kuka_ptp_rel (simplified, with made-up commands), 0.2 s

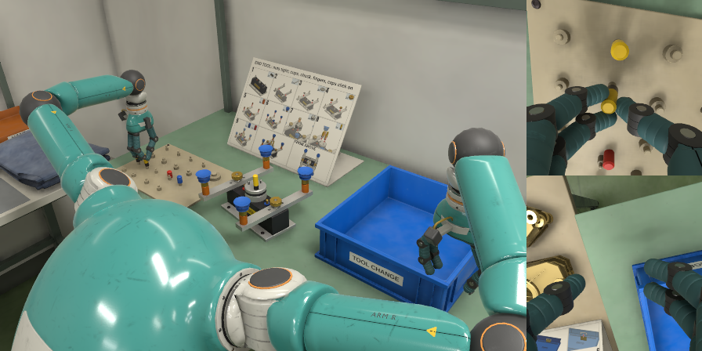R joints 107 111 -53 118 118 -106 -42, 368 -380 183, 0 0 -100, 15 99 0, 51, tips 0 -34 145, 12 34 147, -12 34 147. L joints 91 115 -75 86 -70 82 0, 408 608 49, 0 0 -100, 99 13 0, 1, tips 0 9 146, 12 -13 147, -12 -5 145. Torso joints 381. Camera -286 -602 774, 60 61 -52, 69 -72 -4

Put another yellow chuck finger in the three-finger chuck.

L: GRIP(0.0)
